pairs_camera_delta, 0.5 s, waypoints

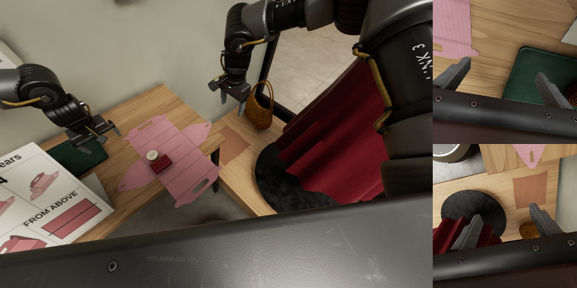R 62 -149 643, 0 54 84, -69 -61 39, 80. L -441 -9 631, -14 40 90, -73 57 -37, 110. Base. Camera 595, 0 -54 -84

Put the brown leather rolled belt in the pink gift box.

R: position x=+0 y=+0 z=+0 | L: position x=-113 y=+20 z=-11 rotation rx=+3.7 ry=-2.7 rz=+1.8 | base forward=+0 left=+0 turn_left=+0.0
